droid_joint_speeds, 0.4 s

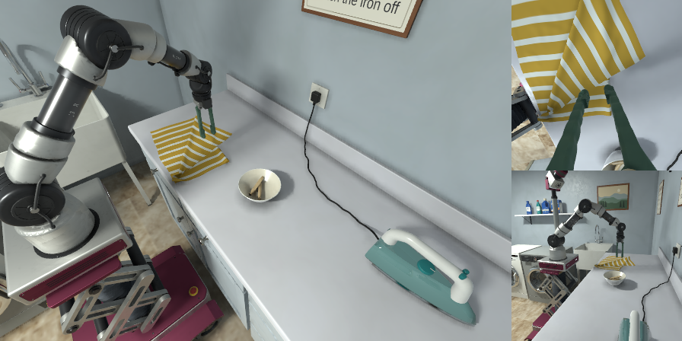R joints -4 40 14 88 -11 53 -66, 597 133 100, -1 0 -100, 100 -4 -1, 31. Torso joints 250. Camera 237 -630 707, 44 54 -71, 78 -63 0

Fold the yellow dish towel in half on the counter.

[-0.18, 0.29, -0.18, -0.56, 0.12, 0.22, 0.59, 0.70, 0.000]
